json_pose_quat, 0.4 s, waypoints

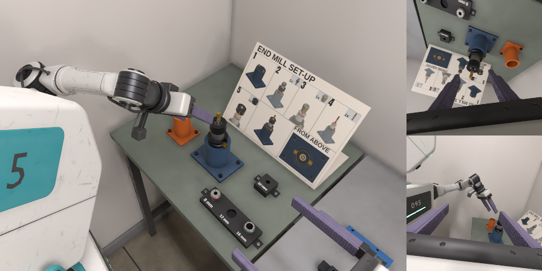R 383 -98 417, -10 99 -7, 99 10 -1, 128. L 496 292 272, 62 9 -78, -47 84 -28, 72. Camera 169 -229 918, 36 54 -76, 82 -57 -1
{"right": {"position": [0.383, -0.098, 0.417], "rotation": [0.509, -0.494, -0.539, -0.454], "gripper": 0.128}, "left": {"position": [0.496, 0.292, 0.272], "rotation": [0.329, -0.279, 0.901, -0.054], "gripper": 0.072}}

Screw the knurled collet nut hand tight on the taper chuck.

{"right": {"rotation": [0.509, -0.495, -0.539, -0.454]}, "left": {"position": [0.482, 0.289, 0.276], "rotation": [0.376, -0.273, 0.883, -0.063]}}
